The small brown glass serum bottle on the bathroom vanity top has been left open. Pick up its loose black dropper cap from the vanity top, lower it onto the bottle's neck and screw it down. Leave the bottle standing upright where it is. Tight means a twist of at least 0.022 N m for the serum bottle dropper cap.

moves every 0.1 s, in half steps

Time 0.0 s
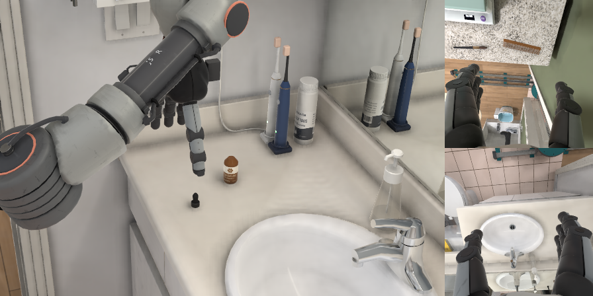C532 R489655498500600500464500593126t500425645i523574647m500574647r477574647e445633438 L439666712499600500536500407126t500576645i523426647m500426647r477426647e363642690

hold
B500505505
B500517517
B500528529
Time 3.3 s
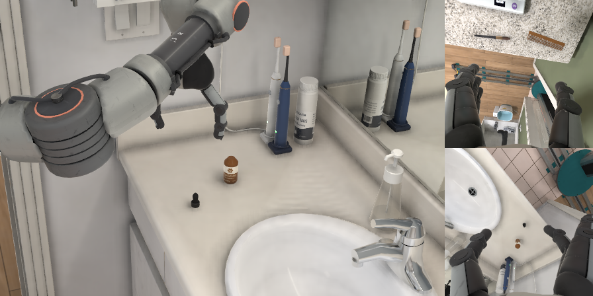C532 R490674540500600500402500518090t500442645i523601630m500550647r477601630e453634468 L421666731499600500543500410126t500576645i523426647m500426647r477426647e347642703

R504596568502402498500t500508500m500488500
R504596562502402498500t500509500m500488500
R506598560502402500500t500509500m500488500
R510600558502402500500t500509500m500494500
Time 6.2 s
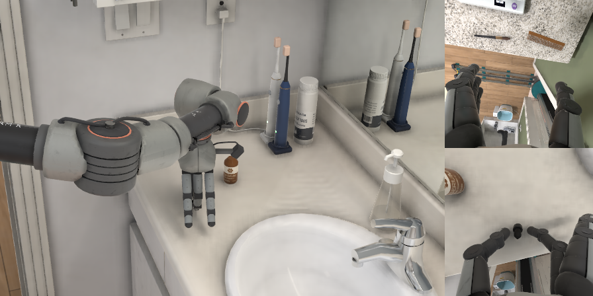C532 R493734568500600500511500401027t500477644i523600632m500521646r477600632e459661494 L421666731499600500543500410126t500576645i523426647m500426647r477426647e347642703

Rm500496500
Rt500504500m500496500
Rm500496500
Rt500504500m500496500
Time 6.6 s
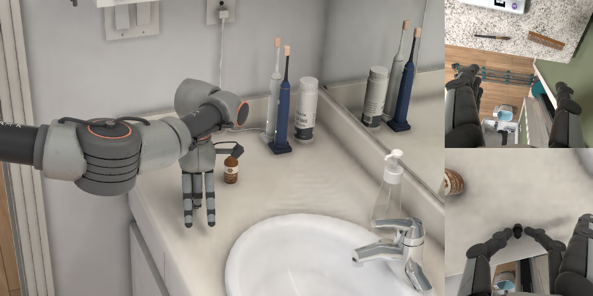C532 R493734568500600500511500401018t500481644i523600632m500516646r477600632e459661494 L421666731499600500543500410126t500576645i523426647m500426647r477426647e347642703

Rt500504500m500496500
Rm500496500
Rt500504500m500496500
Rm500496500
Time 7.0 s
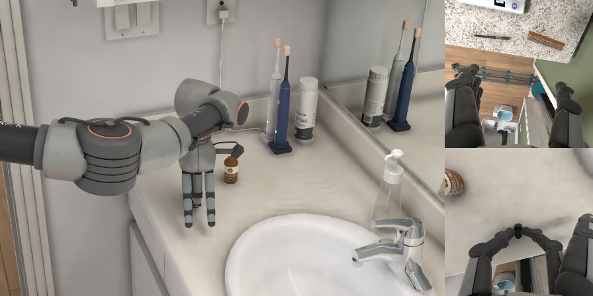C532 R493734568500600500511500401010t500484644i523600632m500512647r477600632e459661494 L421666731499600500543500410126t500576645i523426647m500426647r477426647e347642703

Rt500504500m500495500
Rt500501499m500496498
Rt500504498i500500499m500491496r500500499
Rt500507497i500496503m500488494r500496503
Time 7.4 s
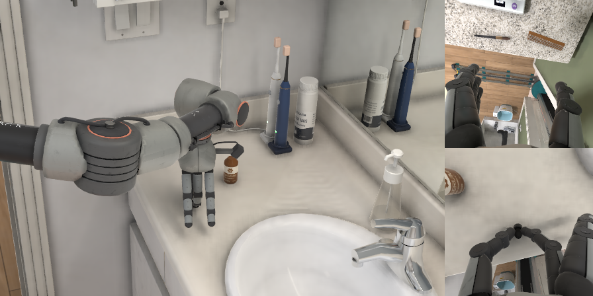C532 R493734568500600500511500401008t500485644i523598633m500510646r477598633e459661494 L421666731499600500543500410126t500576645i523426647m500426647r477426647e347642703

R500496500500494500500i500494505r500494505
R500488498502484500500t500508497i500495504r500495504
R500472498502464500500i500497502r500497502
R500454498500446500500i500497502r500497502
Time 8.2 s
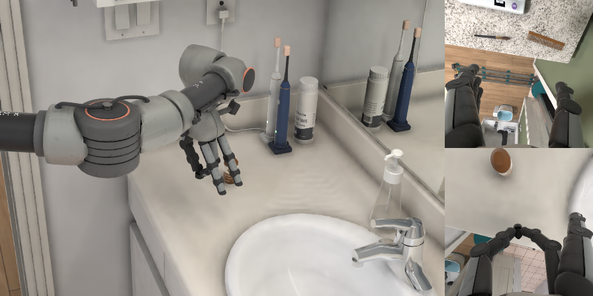C532 R496715572500600500573500432007t500486644i523588641m500510646r477588641e460653495 L421666731499600500543500410126t500576645i523426647m500426647r477426647e347642703

R538460555500432500500
R542484559500432500500
R542498557500432500500
R538504551500432498500
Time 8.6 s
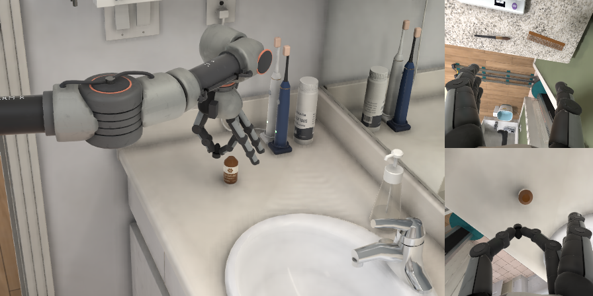C532 R505711584499600500597501478007t500486644i523587641m500510646r477587641e459651513 L421666731499600500543500410126t500576645i523426647m500426647r477426647e347642703

R535508545500432498500
R531510541502432498500
R523512531502434498500
R515516518500440496500
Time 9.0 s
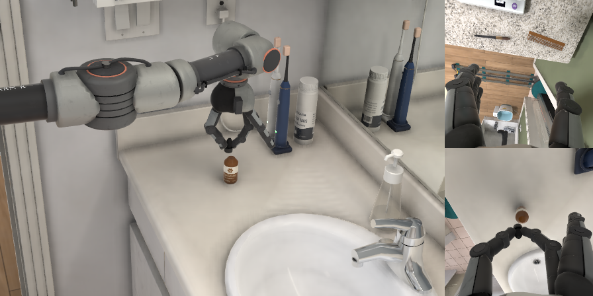C532 R511713592499600500596501528007t500486644i523587641m500510646r477587641e455652530 L421666731499600500543500410126t500576645i523426647m500426647r477426647e347642703

R510516510500454496500
R504512506500470498500
R500508504500484498500
R500504500500494498500
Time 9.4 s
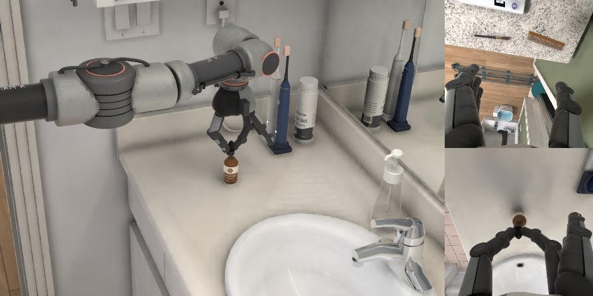C532 R511716593500600500588500547007t500486644i523587641m500510646r477587641e454654533 L421666731499600500543500410126t500576645i523426647m500426647r477426647e347642703

hold
hold
hold
R502502504500498502500
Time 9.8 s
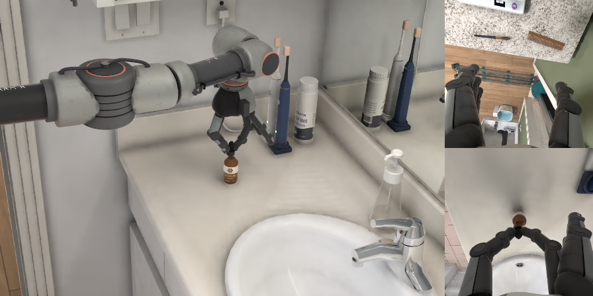C532 R512716593500600500588500547007t500486644i523587641m500510646r477587641e454654532 L421666731499600500543500410126t500576645i523426647m500426647r477426647e347642703

R504504506
R502508506
R500510504498498500500
hold
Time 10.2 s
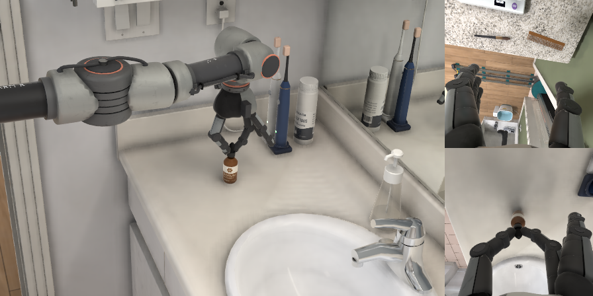C532 R512717594499600500588501548006t500486644i523587641m500510646r477587641e453655537 L421666731499600500543500410126t500576645i523426647m500426647r477426647e347642703

R500504500500504500500
R500506500500520500500
R500508500500542500500
R502508500500570500500
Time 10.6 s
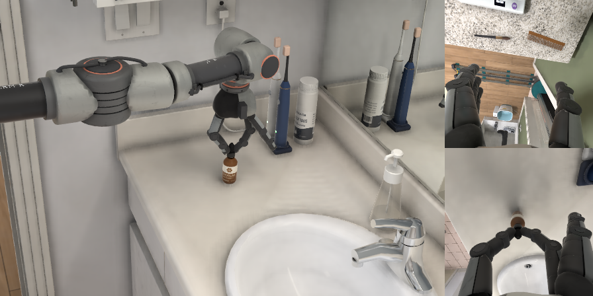C532 R512717594500600500596500527006t500486644i523587641m500510645r477587641e453655537 L421666731499600500543500410126t500576645i523426647m500426647r477426647e347642703

R502510500500594500500
R502510498500606500500
R502512498498608502500
R502512498498608502500
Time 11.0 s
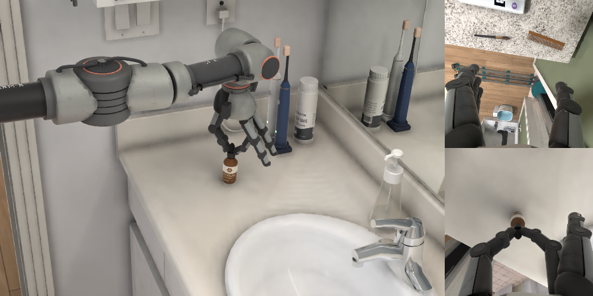C532 R512718594499600500587501451006t500486644i523587641m500510645r477587641e452655537 L421666731499600500543500410126t500576645i523426647m500426647r477426647e347642703

R502512500500608500500
R502512500500608500500
R502512498500608502500m500490497
R500512500500608502500
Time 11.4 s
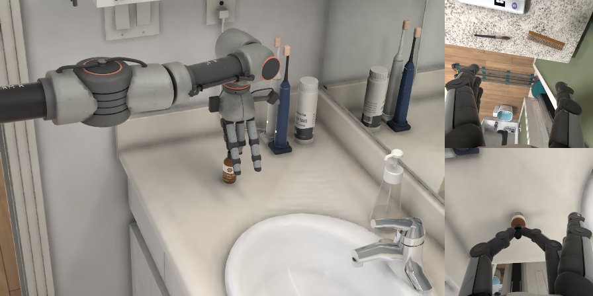C532 R512718593499600500524501403007t500486644i523587641m500510645r477587641e453655537 L421666731499600500543500410126t500576645i523426647m500426647r477426647e347642703

R500512500498608500500
R502514498498608500500
R502516498500608500500
R500518500500608500500
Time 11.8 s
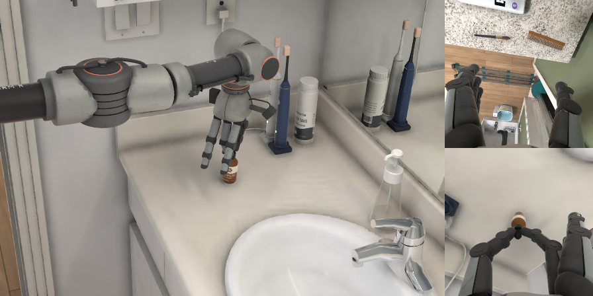C532 R512718593500600500446500416007t500486644i523587641m500510645r477587641e453655536 L421666731499600500543500410126t500576645i523426647m500426647r477426647e347642703

R500520500500608502500
R502522500500608502500
R504524500500608500500
R502524500498608500500m500488496
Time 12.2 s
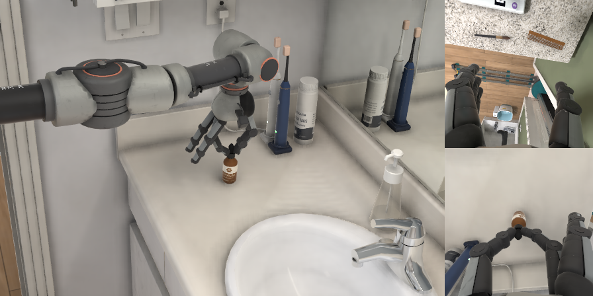C532 R511718593500600501402500481007t500486644i523587641m500511645r477587641e453656535 L420666731499600500543500410126t500576645i523426647m500426647r477426647e347642703

R502526498498608500500
R504526498498608500500
R504528498500608500500
R504528500500606500500
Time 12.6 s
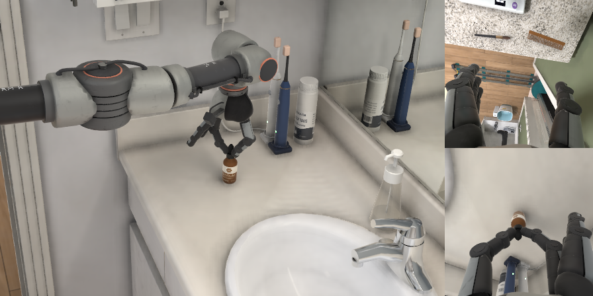C532 R511719594500600501419500558006t500486644i523587641m500510645r477587641e453656534 L420666731499600500543500410126t500576645i523426647m500426647r477426647e347642703

R504528500498606502500
R504528500498608502500
R504528502498604502500t500505498m500490497
R506526500498582502500t500503500i500502498m500493499r500502498
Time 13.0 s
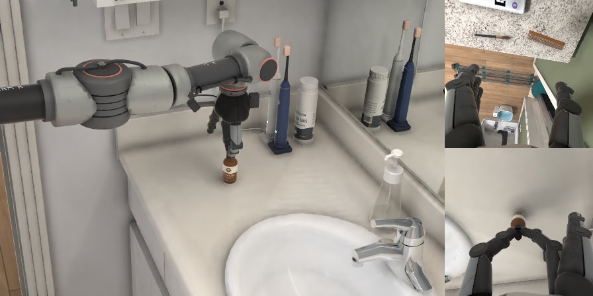C532 R511719594500600501482499598006t500486643i523587641m500510644r477587641e453656536 L420666731499600500543500410126t500576645i523426647m500426647r477426647e347642703

R506526498498556500500i500504497r500504497
R504526498498530500500
Ri500500499r500500499
hold
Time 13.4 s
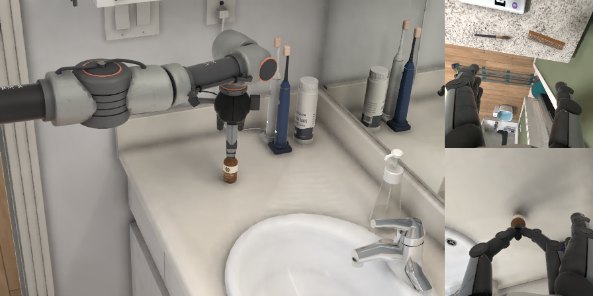C532 R511719594500600501500499600007t500486644i523589639m500510645r477589639e453656536 L420666731499600500543500410126t500576645i523426647m500426647r477426647e347642703

hold
R504522496t500502500m500496500
R504516496t500500499i500501500m500499500r500501500
R502510496t500499500m500501500
R502504498t500498500i500501500m500502500r500501500
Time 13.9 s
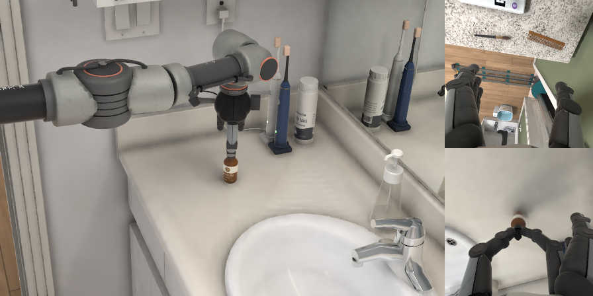C532 R511719594500600500500500600008t500485643i523589639m500511644r477589639e453656536 L421666731499600500543500410126t500576645i523426647m500426647r477426647e347642703

R502498498t500497500m500503500
R500494498t500497500m500503500
R500484498t500490501i500505496m500512502r500505496
R500470500t500485501i500509494m500516502r500509494
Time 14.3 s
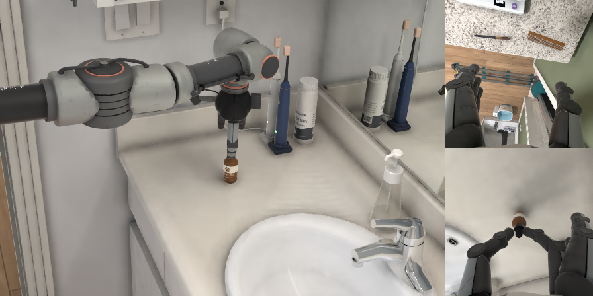C532 R512717594500600500500500600017t500481644i523591638m500516645r477591638e453655535 L421666731499600500543500410126t500576645i523426647m500426647r477426647e347642703

R500446500t500485501i500510493m500517501r500510493
R494428498i500507494m500511501r500507494
R474434483t500494500i500504497r500504497
R453452467i500503497r500503497
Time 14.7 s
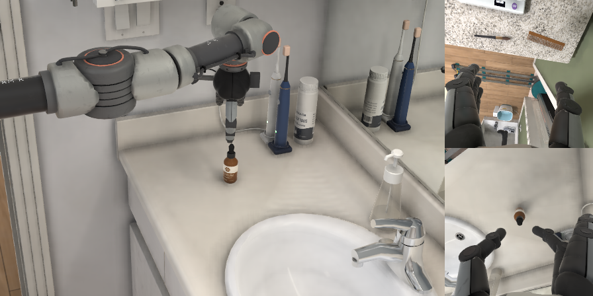C532 R509704593500600500500500600047t500467645i523599632m500532647r477599632e455648529 L421666731499600500543500410126t500576645i523426647m500426647r477426647e347642703

R445468458m500501500
R447482462
R461492475
R476498487i500504496r500504496
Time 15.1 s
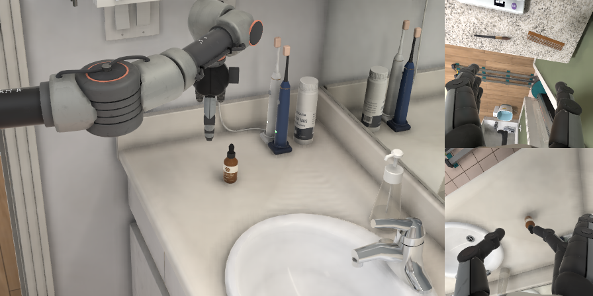C532 R499699585501600500500500600049t500466645i523600632m500533647r477600632e459645512 L421666731499600500543500410126t500576645i523426647m500426647r477426647e347642703

R490502496
R496502498i500503498r500503498
hold
hold
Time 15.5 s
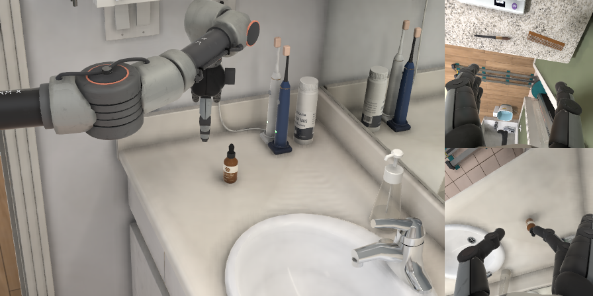C532 R497699584500600500500500600049t500466645i523601630m500533647r477601630e459645511 L421666731499600500543500410126t500576645i523426647m500426647r477426647e347642703

hold
Ri500501499r500501499
hold
hold
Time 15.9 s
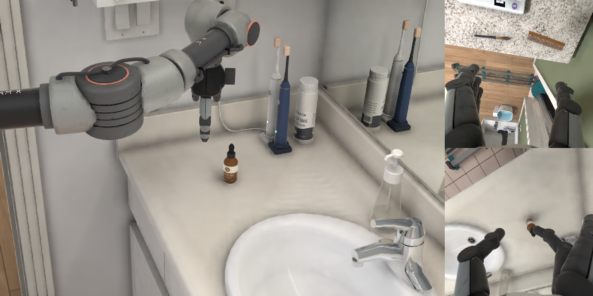C532 R497699584500600500500500600049t500466645i523602629m500533647r477602629e459645511 L421666731499600500543500410126t500576645i523426647m500426647r477426647e347642703

hold
hold
hold
hold
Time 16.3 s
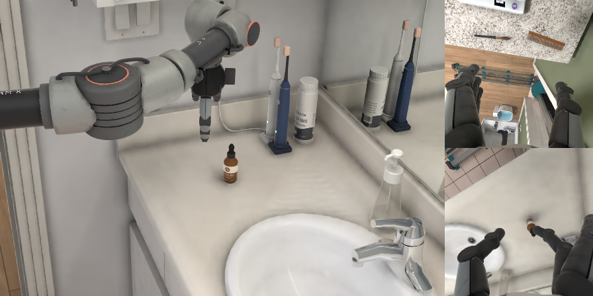C532 R497699584500600500500500600049t500466645i523603629m500533647r477603629e459645511 L421666731499600500543500410126t500576645i523426647m500426647r477426647e347642703

done
